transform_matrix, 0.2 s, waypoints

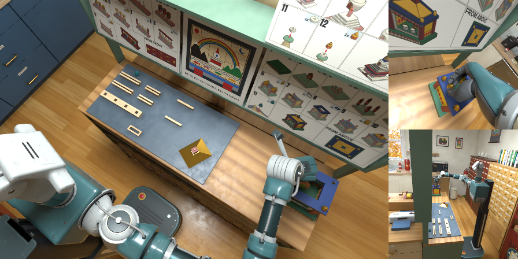R 524 -498 192, 8 8 -99, 70 -72 0, 10, tips 16 35 125, 24 59 126, 6 60 125, -10 43 56, -22 42 51. Base. Camera 183 -367 1027, 30 26 -92, 57 -82 -5
matrix: 0.711 0.699 0.081 0.524 0.695 -0.715 0.078 -0.498 0.112 0.000 -0.994 0.192; gripper: 0.010; thumb: 0.016 0.035 0.125; index: 0.024 0.059 0.126; middle: 0.006 0.060 0.125; ring: -0.010 0.043 0.056; little: -0.022 0.042 0.051
base: 0.000 0.000 0.000

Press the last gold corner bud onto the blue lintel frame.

matrix: 0.790 0.607 0.086 0.535 0.604 -0.795 0.061 -0.563 0.105 0.004 -0.994 0.203; gripper: 0.000; thumb: 0.017 0.044 0.122; index: 0.023 0.054 0.124; middle: 0.006 0.057 0.124; ring: -0.010 0.044 0.056
